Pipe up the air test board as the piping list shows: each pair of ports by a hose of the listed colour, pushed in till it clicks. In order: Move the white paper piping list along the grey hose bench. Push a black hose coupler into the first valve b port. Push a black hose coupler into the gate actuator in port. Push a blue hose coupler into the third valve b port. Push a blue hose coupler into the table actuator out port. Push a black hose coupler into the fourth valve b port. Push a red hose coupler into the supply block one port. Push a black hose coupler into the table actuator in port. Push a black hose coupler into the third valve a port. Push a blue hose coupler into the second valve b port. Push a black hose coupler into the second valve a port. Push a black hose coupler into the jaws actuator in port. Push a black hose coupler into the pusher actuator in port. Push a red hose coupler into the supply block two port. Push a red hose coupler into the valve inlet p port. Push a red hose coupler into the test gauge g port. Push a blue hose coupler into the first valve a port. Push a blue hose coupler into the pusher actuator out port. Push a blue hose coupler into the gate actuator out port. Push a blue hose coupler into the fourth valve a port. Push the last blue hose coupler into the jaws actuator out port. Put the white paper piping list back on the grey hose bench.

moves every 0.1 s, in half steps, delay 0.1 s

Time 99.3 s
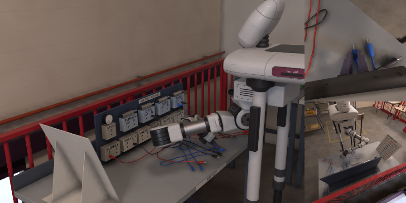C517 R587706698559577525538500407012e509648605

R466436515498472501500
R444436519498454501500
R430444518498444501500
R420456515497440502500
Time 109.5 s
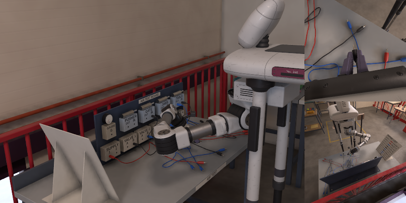C517 R555688679561577518529500404012e513644578

R440494517501428502500
R440496517501426502500
R437496517500426500500
R436496516500426500500
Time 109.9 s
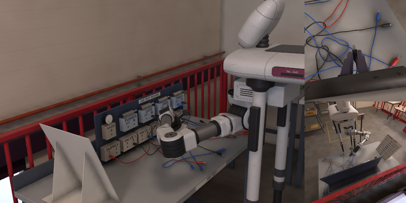C517 R542686683542578547575500434012e519641565

R433500515500426500500
R433502515500428500500e504468489
R431504517501426502500
R433504518501426502500e491510515
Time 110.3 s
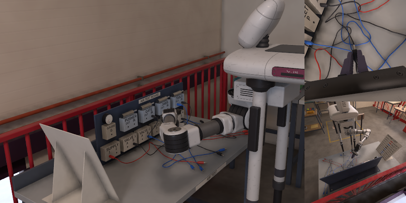C517 R527686686511578562599500483012e522634560

R431508519501426502500
R429514521501426502500
R430522525500426500500
R430526528500428500500
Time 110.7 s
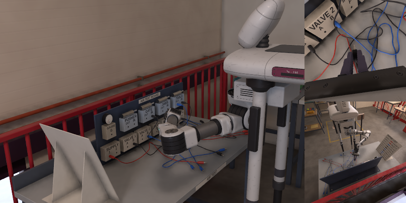C517 R512688690476577560593500537012e519639565

R433526531500434503500
R437526533500444503500
R448520531498468501500
R462512526
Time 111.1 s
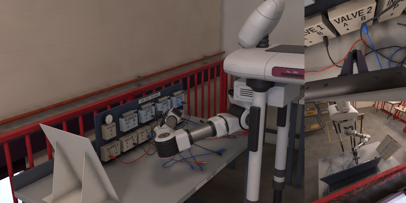C517 R498693697451576542565500576012e513649583

R478504515500498500500
hold
hold
hold
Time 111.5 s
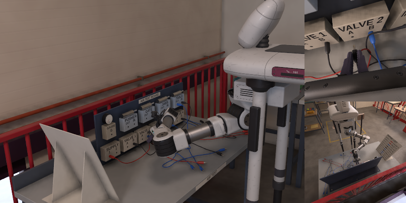C517 R492694701449576540562500579012e512650587

R489500509
R478498517
R478498520
R481498518
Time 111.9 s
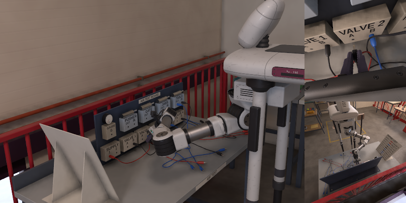C517 R490694702449577540562500579012e511650589

R480500516e495492517
R478500517
R475502520
R472502522
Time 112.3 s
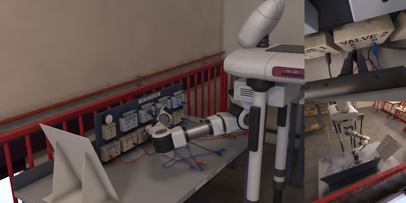C517 R486694706450577539562500579012e510649593

R475502517
hold
hold
R486500508
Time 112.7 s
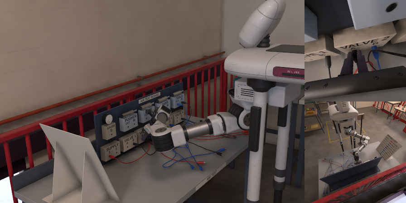C517 R485694707451579538562500579012e510648594

R494498502505500506516
R496498501504500505500
hold
hold
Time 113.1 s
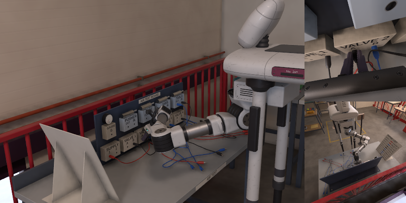C517 R485694707450578539562500579014e510648594

hold
hold
hold
hold
R512480490
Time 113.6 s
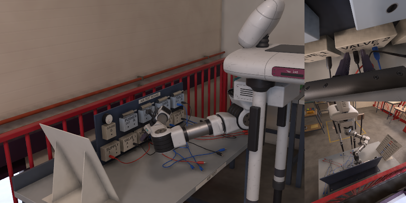C517 R484694707449577539562500579028e510648593

R530460476500502500500
R550446463500504500500
R567444456500506500500
R585450463499508498500e503474469
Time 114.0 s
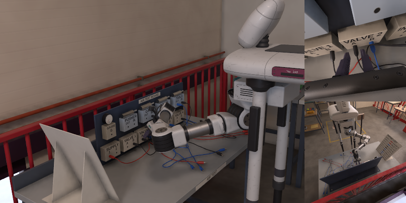C517 R490687702450576540563500578028e510645589

R597458481499508498500e498474497
R604472512499510498500e489482534
R604484537499510498500
R601494555498510497500
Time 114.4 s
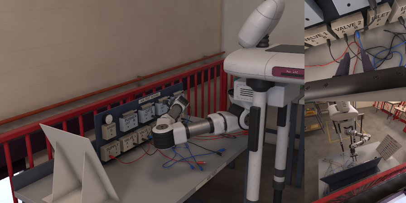C517 R510677699453577543568500573028e510641588

R594498566498510497500
R587502574499512498500
R585506578499512498500
R585508581499512498500
